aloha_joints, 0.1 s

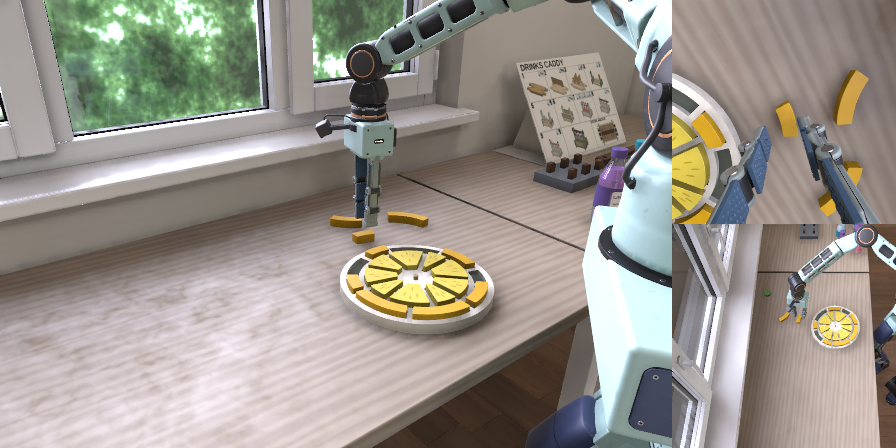R joints -104 -68 -125 84 -60 61 -47, 449 -389 66, 0 1 -100, 65 -76 -1, 34. Torso joints 352. Base. Camera 192 501 466, 31 -85 -42, -94 -34 0
[-1.818, -1.193, -2.177, 1.460, -1.054, 1.065, -0.824, 0.24, 0.352, 0.000, 0.000, 0.000]

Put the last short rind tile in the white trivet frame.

[-1.832, -1.217, -2.198, 1.453, -1.081, 1.037, -0.803, 0.24, 0.352, 0.000, 0.000, 0.000]
